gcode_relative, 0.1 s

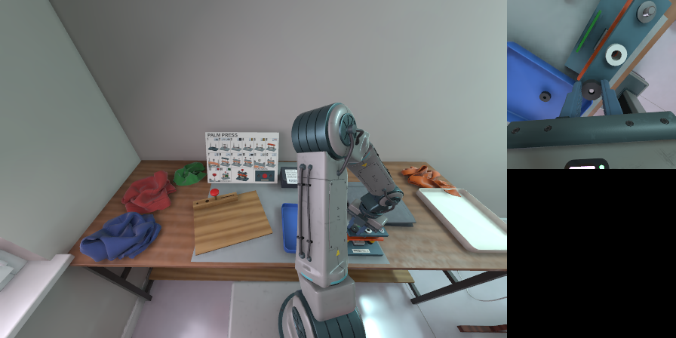R 345 -248 934, 0 0 -100, -79 -61 0, 26. Base. Head 0 42. Camera 7 150 1553, 74 0 -67, 0 -100 0

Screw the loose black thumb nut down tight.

G91 G1 X0.0 Y0.0 Z0.0 A0.0 B0.0 C0.0 S0.2
